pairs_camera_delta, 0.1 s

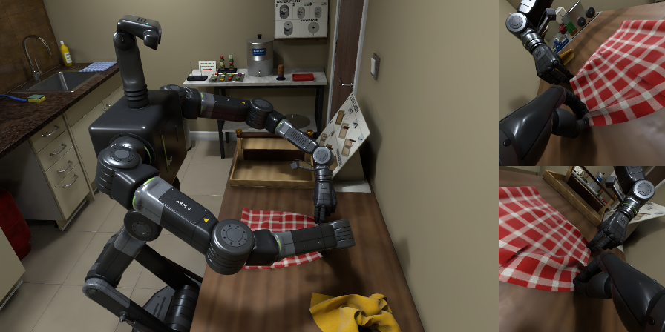R 234 269 1082, 5 79 61, 6 -61 79, 0, tips 15 43 125, 24 49 125, 6 48 126, -10 40 66, -21 39 60. L 246 189 1211, 4 89 46, 10 -47 88, 0, tips 16 -41 122, 23 -55 125, 7 -56 125, -10 -43 56, -22 -42 51. Base. Camera 833, -4 -84 -54

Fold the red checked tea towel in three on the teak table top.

R: position x=+0 y=+5 z=+3 rotation rx=+0.0 ry=-0.1 rz=+0.1 thumb thumb_x=+1 thumb_y=+18 thumb_z=-7 index index_x=-3 index_y=-9 index_z=-4 middle middle_x=-1 middle_y=-8 middle_z=-5 ring ring_x=+0 ring_y=+0 ring_z=-2 little little_x=+1 little_y=+0 little_z=-3 | L: position x=-1 y=+4 z=+2 rotation rx=+0.1 ry=+0.0 rz=+0.2 grip=+1 thumb thumb_x=+1 thumb_y=-10 thumb_z=-4 index index_x=-1 index_y=+5 index_z=-2 middle middle_x=-1 middle_y=+7 middle_z=-3 ring ring_x=+0 ring_y=+0 ring_z=+0 little little_x=+0 little_y=+0 little_z=+0 | base forward=+0 left=+0 turn_left=+0.0
